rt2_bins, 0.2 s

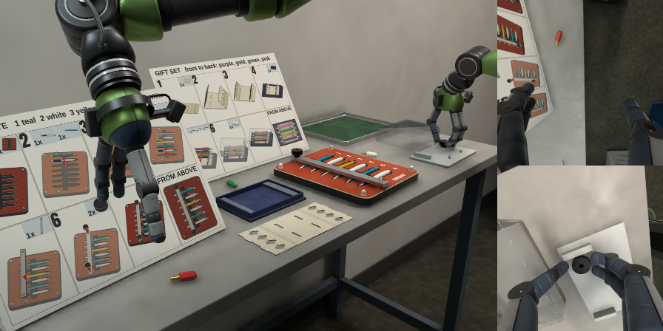R 447 -195 31, -4 1 -100, -99 14 4, 32, tips 0 -25 145, 12 24 146, -12 24 147. L 223 843 187, -1 0 -100, -100 2 1, 126, tips 0 75 145, 12 -74 147, -12 -74 147. Base. Camera -320 1050 449, 76 -55 -34, -58 -81 -1

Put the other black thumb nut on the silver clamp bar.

0 128 128 128 128 128 128 192 128 130 128 128 126 128 128 126 128 128 128 128 128 128 128 0 128 128 128 128 128 128 128 128 128 128 128 128
